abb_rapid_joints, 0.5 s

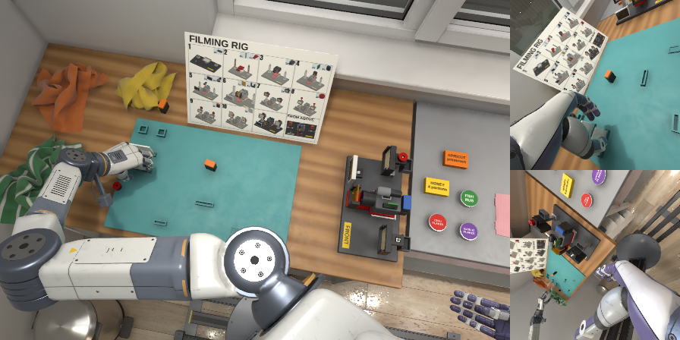R joints 38 64 -59 111 -58 65 -100, 365 -130 278, -47 88 4, 19 15 -97, 96, tips 15 -12 123, 21 106 124, 4 106 125, -13 107 122, -28 104 102. L joints 90 141 -131 83 147 -43 -103, 20 652 125, 0 3 -100, -100 10 0, 37, tips 15 -20 124, 23 -73 125, 7 -73 125, -10 -40 66, -21 -39 60. Torso joints 903. Base. Camera 38 188 1139, 21 23 -95, 74 -68 0
T_ROB_R: MoveAbsJ [38.1,64.2,-58.5,111.1,-58.4,65.2,-99.7], vmax, fine, tool0;
T_ROB_R: g_MoveTo 96.0;
T_ROB_R: Set_thumb [15.0,-12.0,123.1];
T_ROB_R: Set_index [21.1,105.7,124.2];
T_ROB_R: Set_middle [4.0,106.2,125.3];
T_ROB_R: Set_ring [-12.5,106.7,121.6];
T_ROB_R: Set_little [-28.1,104.4,102.2];
T_ROB_L: MoveAbsJ [90.5,141.2,-131.4,82.9,147.0,-43.5,-103.0], vmax, fine, tool0;
T_ROB_L: g_MoveTo 37.5;
T_ROB_L: Set_thumb [14.8,-20.5,124.2];
T_ROB_L: Set_index [23.4,-73.1,125.0];
T_ROB_L: Set_middle [6.6,-72.8,125.5];
T_ROB_L: Set_ring [-9.9,-40.4,65.7];
T_ROB_L: Set_little [-21.4,-39.2,59.6];
Set_torso [903.4];
Set_base [0.0,0.0,0.0];

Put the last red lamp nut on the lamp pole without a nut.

T_ROB_R: MoveAbsJ [38.1,64.1,-58.6,110.9,-58.4,65.3,-99.8], vmax, fine, tool0;
T_ROB_L: MoveAbsJ [101.0,143.6,-131.4,64.5,144.4,-48.3,-99.3], vmax, fine, tool0;
T_ROB_L: Set_thumb [14.5,-20.2,124.5];
T_ROB_L: Set_middle [6.5,-73.4,125.6];
T_ROB_L: Set_little [-20.9,-39.3,59.0];
